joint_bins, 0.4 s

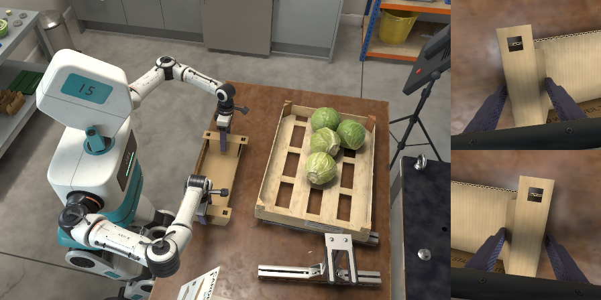R joints 98 24 -104 110 -86 67 -89, 394 -15 797, 2 18 -98, -12 -98 -18, 72. L joints 71 68 -71 102 93 -88 25, 435 333 795, -3 -18 -98, -12 -98 18, 72. Torso joints 255. Base. Camera 587 -807 2170, -8 62 -78, 100 9 -4

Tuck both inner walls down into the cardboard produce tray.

130 127 124 129 128 124 129 64 127 128 128 127 128 129 127 63 128 128 128 128
